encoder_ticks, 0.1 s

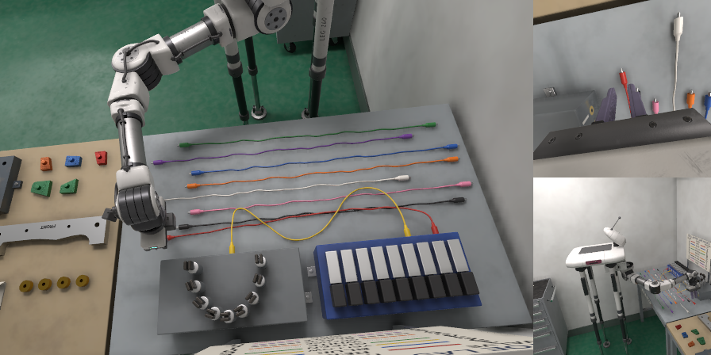R joints 60 88 -85 83 78 -96 98, 806 -220 67, 4 -16 -99, -97 -25 0, 22. Torso joints 589. Base. Camera 945 106 824, -38 -10 -92, -10 99 -6
2726,3053,1077,2992,2937,958,3159,22,589,0,0,2048

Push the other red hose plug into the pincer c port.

2731,3044,1072,2983,2926,967,3152,22,589,0,0,2048
